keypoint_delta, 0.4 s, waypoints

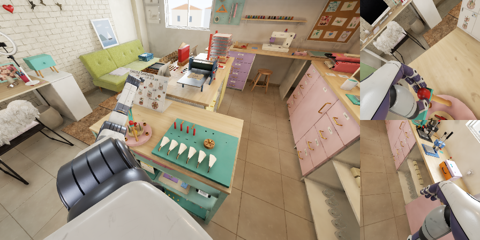R 446 297 104, 0 100 0, 93 0 38, 96, tips 15 -12 123, 21 106 124, 4 106 125, -13 107 122, -28 104 102. L -347 520 719, 0 100 -1, 91 0 -42, 17, tips 16 -30 124, 24 -63 125, 6 -62 125, -9 -40 64, -21 -39 57. Head 51 42. Camera 720, 0 67 74, 100 0 0

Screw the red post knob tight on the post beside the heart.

R500500500502501500501500502 L500499499479500500519499504t501475490i498514495m500512494r500500495l500499496 E495500
